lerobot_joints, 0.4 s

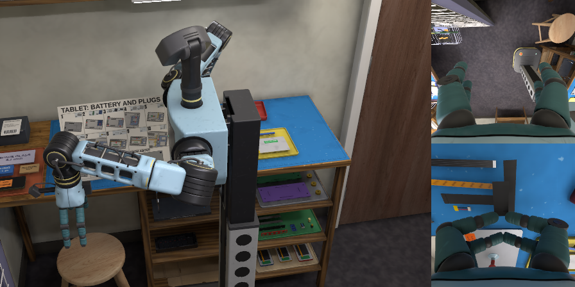R joints 58 138 -129 99 -57 34 -71, -53 -588 891, 0 6 -100, -100 -6 0, 8, tips 19 -14 108, 19 11 109, -19 6 107, -19 -6 107. L joints -1 120 20 97 123 -103 106, 386 409 1288, 0 0 -100, 0 -100 0, 112, tips 19 66 131, 19 -66 131, -19 -66 131, -19 66 131. Torso joints 792. Base. Camera 205 1411 2227, -13 -80 -59, -99 16 1
{"right_j1.pos": 58.0, "right_j2.pos": 137.8, "right_j3.pos": -128.7, "right_j4.pos": 98.8, "right_j5.pos": -56.7, "right_j6.pos": 33.9, "right_j7.pos": -71.3, "right_grip.pos": 7, "right_thumb_x.pos": 18.6, "right_thumb_y.pos": -13.6, "right_thumb_z.pos": 108.2, "right_index_x.pos": 18.6, "right_index_y.pos": 10.5, "right_index_z.pos": 108.6, "right_middle_x.pos": -18.6, "right_middle_y.pos": 5.5, "right_middle_z.pos": 107.2, "right_ring_x.pos": -18.6, "right_ring_y.pos": -5.7, "right_ring_z.pos": 107.2, "left_j1.pos": -0.7, "left_j2.pos": 120.2, "left_j3.pos": 19.9, "left_j4.pos": 96.7, "left_j5.pos": 123.2, "left_j6.pos": -102.8, "left_j7.pos": 106.1, "left_grip.pos": 100, "left_thumb_x.pos": 18.6, "left_thumb_y.pos": 66.1, "left_thumb_z.pos": 131.1, "left_index_x.pos": 18.6, "left_index_y.pos": -66.1, "left_index_z.pos": 131.0, "left_middle_x.pos": -18.6, "left_middle_y.pos": -66.1, "left_middle_z.pos": 131.0, "left_ring_x.pos": -18.6, "left_ring_y.pos": 66.1, "left_ring_z.pos": 131.0, "t1.pos": 792.0, "forward.pos": 0.0, "left.pos": 0.0, "turn_left.pos": 0.0}

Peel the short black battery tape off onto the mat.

{"right_j1.pos": 60.5, "right_j2.pos": 138.9, "right_j3.pos": -134.4, "right_j4.pos": 94.9, "right_j5.pos": -52.0, "right_j6.pos": 32.9, "right_j7.pos": -80.1, "right_grip.pos": 0, "right_thumb_x.pos": 18.6, "right_thumb_y.pos": -8.6, "right_thumb_z.pos": 105.0, "right_index_x.pos": 18.6, "right_index_y.pos": 2.1, "right_index_z.pos": 103.1, "right_middle_x.pos": -18.6, "right_middle_y.pos": 0.1, "right_middle_z.pos": 103.4, "right_ring_x.pos": -18.6, "right_ring_y.pos": -0.3, "right_ring_z.pos": 103.4, "left_j1.pos": -0.6, "left_j2.pos": 120.1, "left_j3.pos": 19.8, "left_j4.pos": 96.9, "left_j5.pos": 123.1, "left_j6.pos": -102.8, "left_j7.pos": 106.2, "left_grip.pos": 100, "left_thumb_x.pos": 18.6, "left_thumb_y.pos": 66.1, "left_thumb_z.pos": 131.1, "left_index_x.pos": 18.6, "left_index_y.pos": -66.1, "left_index_z.pos": 131.0, "left_middle_x.pos": -18.6, "left_middle_y.pos": -66.1, "left_middle_z.pos": 131.0, "left_ring_x.pos": -18.6, "left_ring_y.pos": 66.1, "left_ring_z.pos": 131.0, "t1.pos": 793.2, "forward.pos": 0.0, "left.pos": -0.1, "turn_left.pos": 0.0}
